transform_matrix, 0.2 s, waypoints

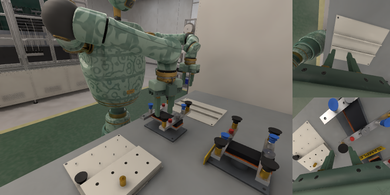R 488 -127 150, 1 0 -100, 34 94 0, 44. L 367 271 150, 0 0 -100, 100 1 0, 37. Base. Camera 754 -508 393, -63 67 -38, 72 69 2
right matrix: -0.939 0.345 0.006 0.488 0.345 0.939 -0.002 -0.127 -0.007 0.000 -1.000 0.150; gripper: 0.044
left matrix: -0.006 1.000 -0.002 0.367 1.000 0.006 0.004 0.271 0.004 -0.002 -1.000 0.150; gripper: 0.037
base: 0.000 0.000 0.000

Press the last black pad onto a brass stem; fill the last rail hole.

right matrix: -0.938 0.346 0.003 0.480 0.346 0.938 -0.003 -0.168 -0.003 -0.001 -1.000 0.161
left matrix: -0.006 1.000 -0.002 0.366 1.000 0.006 0.005 0.271 0.005 -0.002 -1.000 0.151
